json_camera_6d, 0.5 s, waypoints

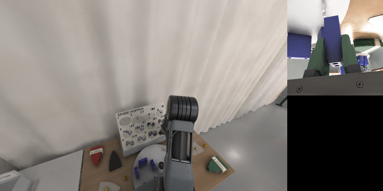R 226 381 706, 34 89 30, 56 -45 70, 22. Base. Camera 1643, 0 -84 -54
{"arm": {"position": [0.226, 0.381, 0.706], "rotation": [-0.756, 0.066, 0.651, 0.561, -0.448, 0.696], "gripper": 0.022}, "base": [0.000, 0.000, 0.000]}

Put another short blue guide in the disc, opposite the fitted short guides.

{"arm": {"position": [0.224, 0.410, 0.702], "rotation": [-0.684, 0.018, 0.729, 0.663, -0.403, 0.631], "gripper": 0.012}, "base": [0.000, 0.000, 0.000]}
